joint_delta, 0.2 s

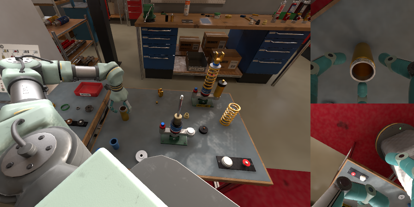R joints 127 72 -92 117 -126 150 43, 336 -380 1129, 0 0 -100, -58 82 0, 71, tips 0 29 103, 44 25 147, -44 26 146. L joints 88 84 -107 108 -121 86 32, 360 495 822, 0 0 -100, 84 54 0, 61, tips 0 39 146, 33 -19 147, -34 -19 146. Torso joints 330. Base. Head 38 46. Camera 88 50 1370, 55 42 -72, 61 -79 0

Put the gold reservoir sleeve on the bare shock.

R500500500500500500500501t500500500i501501500m500500500 L495500499499500492504499t500500500i500500500m500500500 B500500500
